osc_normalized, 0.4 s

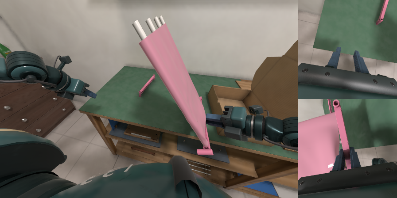R 388 -118 123, 41 75 -51, -1 -56 -83, 15. L 373 368 150, 54 -2 -84, -1 -100 1, 36. Base. Head 15 42. Camera 110 21 433, 72 19 -67, 26 -97 0

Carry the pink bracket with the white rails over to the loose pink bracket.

[0.000, 0.000, 0.000, 0.000, 0.000, 0.000, 1.00, 0.000, 0.000, 0.000, 0.000, 0.000, 0.000, 0.35, 0.034, 0.025, 0.000, 0.000, 0.000]
